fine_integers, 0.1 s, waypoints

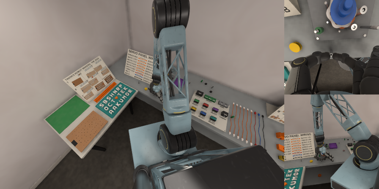R 539 -78 27, 0 0 -100, -81 -59 0, 5, tips 0 -16 158, 30 124 158, 0 12 159, -30 123 158. Base. Camera 9 186 872, 54 -13 -83, -24 -97 0
53932,-7779,2742,-28002,14165,-56,467,0,-1609,15758,3034,12377,15788,0,1189,15933,-3034,12256,15848,0,0,0

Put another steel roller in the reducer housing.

53987,-7835,5041,-27973,14154,-34,0,0,-1307,15585,3034,11491,16486,0,640,15758,-3034,11378,16511,-21,-1,7
